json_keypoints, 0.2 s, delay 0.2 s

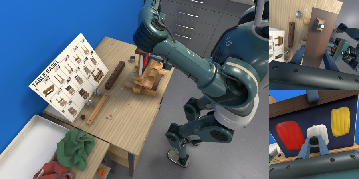R 430 65 235, 97 25 0, 25 -97 0, 24. L 465 53 340, 0 0 -100, -97 -25 0, 53. Base. Camera 89 699 921, 34 -46 -82, -80 -60 1
{"right": {"points": [313.9, 34.9, 235.6, 424.5, 86.5, 235.4, 435.6, 43.9, 235.4]}, "left": {"points": [465.1, 52.9, 460.3, 430.4, 43.7, 340.2, 500.6, 62.0, 340.4]}, "base": [0.0, 0.0, 0.000]}

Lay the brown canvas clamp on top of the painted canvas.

{"right": {"points": [314.0, 34.9, 235.7, 427.5, 75.1, 235.4, 432.6, 55.3, 235.5]}, "left": {"points": [465.2, 53.6, 456.5, 435.3, 45.7, 336.4, 495.9, 61.5, 336.6]}, "base": [0.0, -0.2, 0.000]}
